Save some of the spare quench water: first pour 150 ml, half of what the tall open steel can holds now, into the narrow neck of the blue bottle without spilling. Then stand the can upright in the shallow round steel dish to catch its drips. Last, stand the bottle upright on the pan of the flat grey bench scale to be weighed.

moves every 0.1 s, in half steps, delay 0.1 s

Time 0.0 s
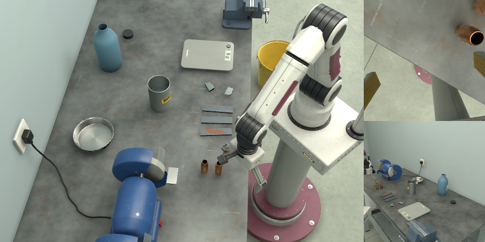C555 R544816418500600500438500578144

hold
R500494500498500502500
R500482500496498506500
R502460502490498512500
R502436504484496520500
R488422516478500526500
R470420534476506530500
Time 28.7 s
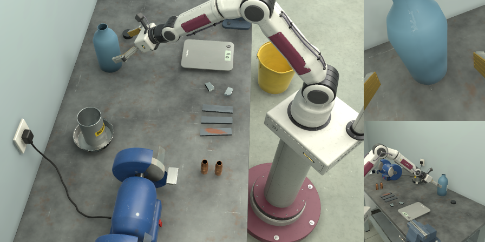C555 R429802556423558526532500595144

R422522527
R442514520
R458508512
R478504506
hold
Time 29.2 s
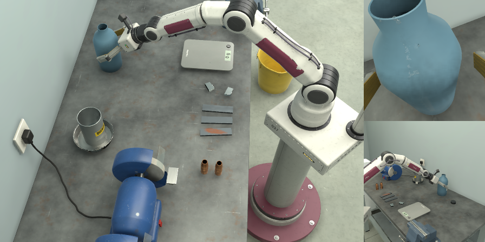C555 R415806561423558526532500595144

hold
R500500500500500500460
R500500500500500500460
R500500500500500500460
hold
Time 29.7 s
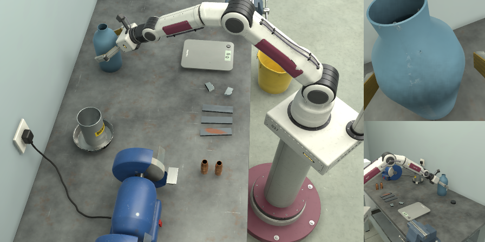C555 R414806561422557526532500595143

R500500500500500500460
R500500500500500500460
R500500500500500500460
R500500500500500500490
R500498500500500500490
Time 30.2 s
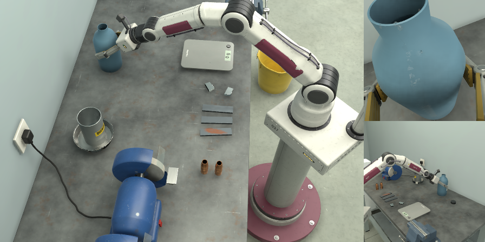C555 R414807561422557526532500595097

R500486500500500500490
R500470500
R500442500
R500420500
R500422500
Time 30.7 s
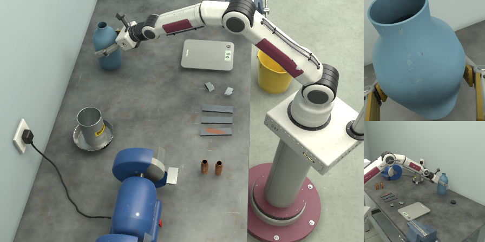C555 R414801561423558526532500595097

R500440500
R500466500
hold
hold
hold
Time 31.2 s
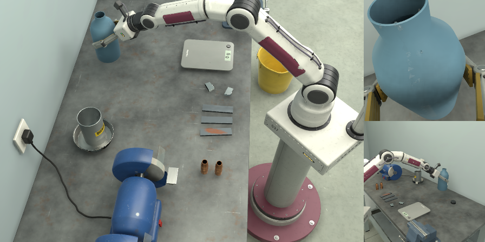C555 R414792561423558526532500595097

R512498504
R526498510500502500500
R552496520500504500500
R576496525500508500500
R600498531500510500500
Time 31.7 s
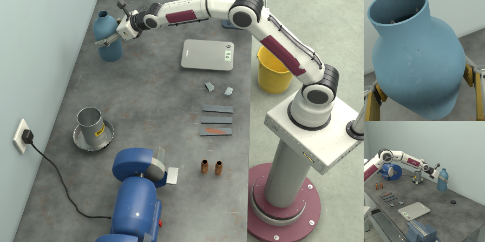C555 R420791563423557527533500594097

R614498533500510498500
R624498535498510498500
R626498531498512498500
R628498529498512498500
R628498525500512498500
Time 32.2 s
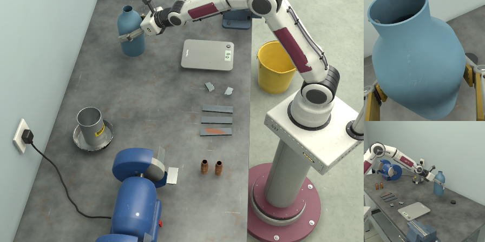C555 R443791570425557533540500592097

R630498521500512498500
R632498517500514498500
R632498513500514498500
R632498509500514500500
R630498505500512500500
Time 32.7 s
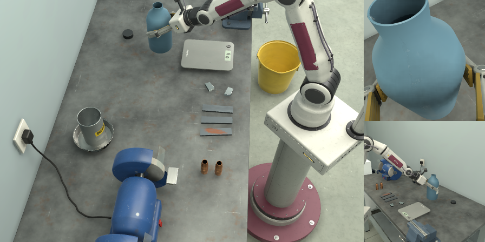C555 R475791574429557541550500587097

R630498499498512498500
R630498495498514498500
R630500491500514498500
R622510489500514500500
R608522487500512500500
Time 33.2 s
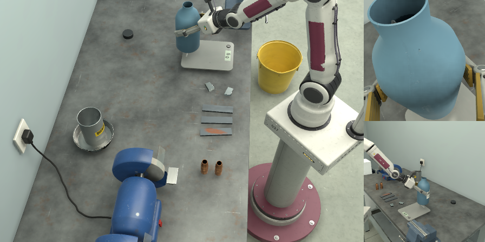C555 R503791573433557547558500582097

R572540490
R538554494500504498500
R512552498
R504538500
R502520500
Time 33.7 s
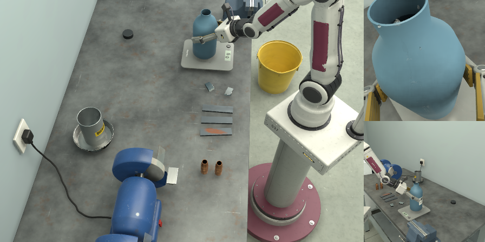C555 R515800572435557550561500579097

hold
R500500500
hold
hold
R500502500500500500540
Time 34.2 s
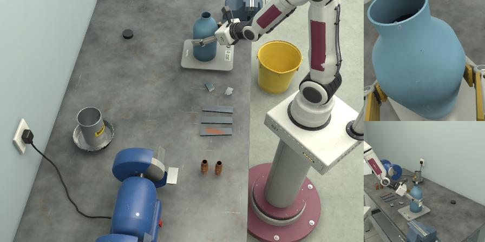C555 R516802572435557550561500579097

R500502500500500500540
R500502500500500500540
R500502500500500500540
R500502500500500500536
R500500500
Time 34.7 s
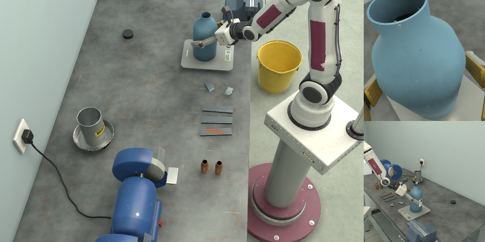C555 R515802572435557550561500579137

hold
hold
R504498498498500498500
R512494492498500496500
R526488480494500492500
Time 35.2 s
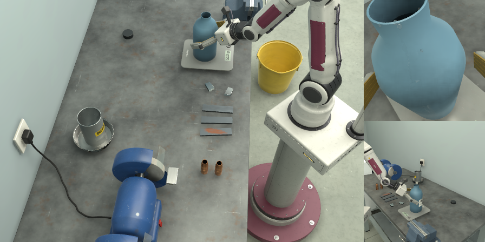C555 R516802572435558550561500579144

R542480466490500488500
R558470454486500482500
R572462444484500478500
R578454439482500476500
R578444439482500476500
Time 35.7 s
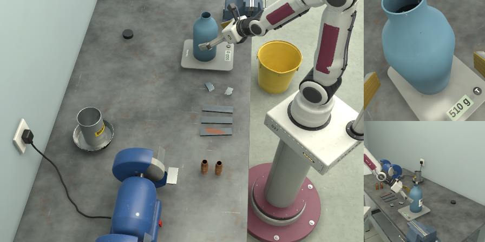C555 R527796563443569545561500579144

R566436450484500480500
R548428464488500484500
R530434476492500490500
R518448486494500494500
R510468494
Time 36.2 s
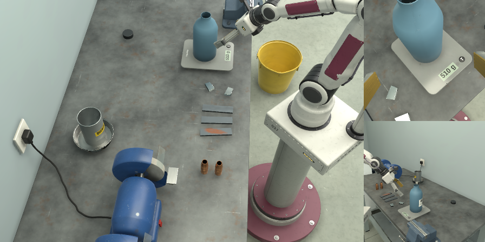C555 R539782554451579538561500579144

R504484498
R500494500500500498500
hold
hold
hold
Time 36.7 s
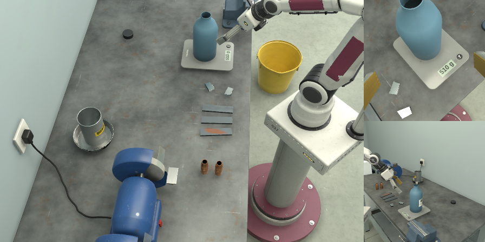C555 R540779553452580537561500579144

hold
hold
hold
hold
hold
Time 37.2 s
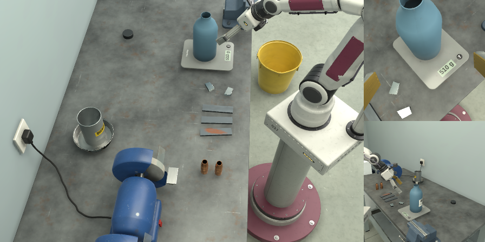C555 R540779553452580537561500579144

hold
hold
hold
hold
hold
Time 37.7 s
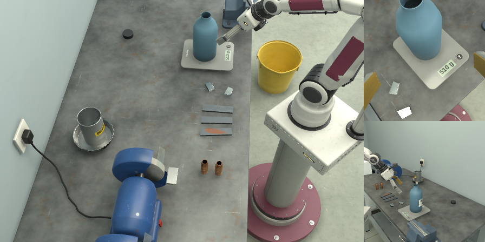C555 R540779553452580537561500579144

hold
hold
hold
hold
hold
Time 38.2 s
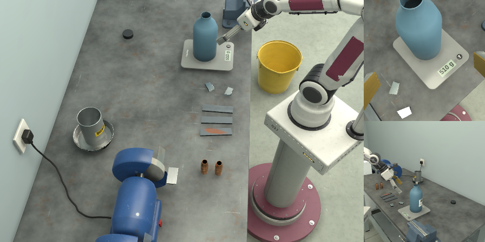C555 R540779553452580537561500579144

done
